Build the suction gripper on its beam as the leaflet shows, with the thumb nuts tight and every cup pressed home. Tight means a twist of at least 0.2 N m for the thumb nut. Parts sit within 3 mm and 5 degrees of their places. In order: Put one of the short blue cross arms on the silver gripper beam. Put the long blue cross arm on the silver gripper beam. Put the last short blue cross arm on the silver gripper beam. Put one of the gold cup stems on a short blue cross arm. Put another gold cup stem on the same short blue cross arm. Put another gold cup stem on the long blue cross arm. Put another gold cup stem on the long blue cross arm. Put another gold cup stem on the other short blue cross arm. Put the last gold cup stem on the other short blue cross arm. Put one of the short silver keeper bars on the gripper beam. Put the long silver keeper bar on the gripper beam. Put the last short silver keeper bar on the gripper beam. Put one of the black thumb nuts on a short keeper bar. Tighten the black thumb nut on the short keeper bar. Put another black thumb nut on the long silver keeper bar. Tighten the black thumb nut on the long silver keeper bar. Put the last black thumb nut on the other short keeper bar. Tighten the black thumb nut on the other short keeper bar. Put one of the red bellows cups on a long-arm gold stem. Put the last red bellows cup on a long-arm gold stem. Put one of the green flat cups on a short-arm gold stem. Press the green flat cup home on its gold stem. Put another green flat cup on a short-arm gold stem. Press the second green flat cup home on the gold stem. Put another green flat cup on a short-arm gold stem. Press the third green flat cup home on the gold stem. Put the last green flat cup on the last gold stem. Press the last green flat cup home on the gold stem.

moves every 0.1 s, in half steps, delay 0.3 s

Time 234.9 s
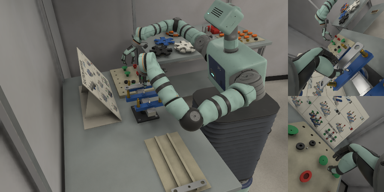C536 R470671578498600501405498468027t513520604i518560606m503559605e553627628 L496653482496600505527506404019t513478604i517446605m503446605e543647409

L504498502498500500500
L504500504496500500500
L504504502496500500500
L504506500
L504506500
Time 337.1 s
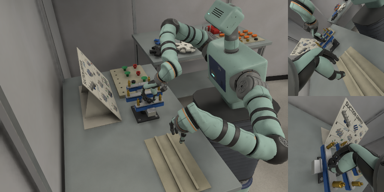C536 R504661464499600502410498544024t514521605i519559606m503557605e531597524 L528659399500600501531501405036t513485604i518436605m503437605e600643370

hold
hold
R502496504500492502500
R502496504500480502500
R502496504500466500500
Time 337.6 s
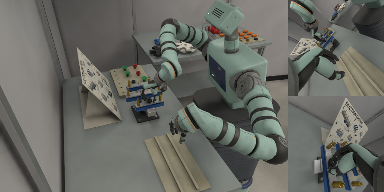C536 R504661464499600502410498544032t513517605i518562606m503562605e531597524 L528659399500600501531501405036t513485604i518436605m503437605e600643370

R502496504500452498500
R502498504500436498500
R502498502500420500500
R502498502498412500500
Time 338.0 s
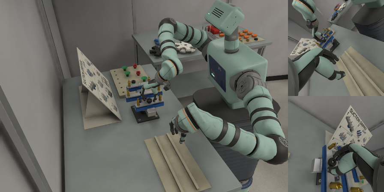C536 R503661465498600502402498520032t513517605i518562606m503562605e527598530 L528659399500600502531501405036t513485604i518436605m503437605e600643370

R502498502498410500500
R500498504500408500500
R500498502500408500500
R502498502498416498500
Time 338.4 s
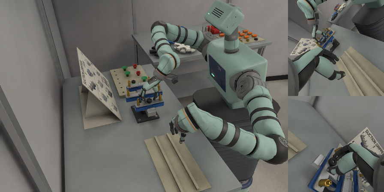C536 R502661464497600501407498465032t513517605i518562606m503562605e519605542 L528659399500600502532501405036t513485604i518436605m503437605e600643370

R502498502498428498500
R502498502498442498500
R502498502500458500500
R500498502500474500500
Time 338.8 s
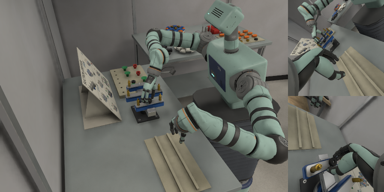C536 R501661463497600500448498415032t513517605i518562606m503562605e513619555 L528659399500600502532501405036t513485604i518436605m503437605e600643370

hold
hold
hold
Rt500506500i500494500m500495500
